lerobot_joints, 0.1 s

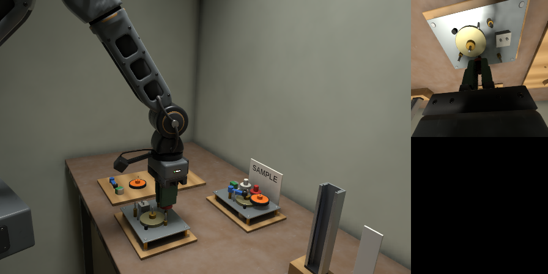R joints 24 34 114 0 32 -8, 439 -166 75, 0 0 -100, 26 96 0, 11. Torso joints 528. Base. Camera 22 -636 422, 72 62 -30, 67 -74 6
{"j1.pos": 23.6, "j2.pos": 34.3, "j3.pos": 113.8, "j4.pos": -0.3, "j5.pos": 32.0, "j6.pos": -8.1, "grip.pos": 12, "t1.pos": 527.6, "forward.pos": 0.0, "left.pos": 0.0, "turn_left.pos": 0.0}

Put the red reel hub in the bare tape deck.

{"j1.pos": 23.6, "j2.pos": 34.6, "j3.pos": 113.8, "j4.pos": -0.3, "j5.pos": 31.7, "j6.pos": -8.1, "grip.pos": 8, "t1.pos": 527.6, "forward.pos": 0.1, "left.pos": 0.0, "turn_left.pos": 0.0}
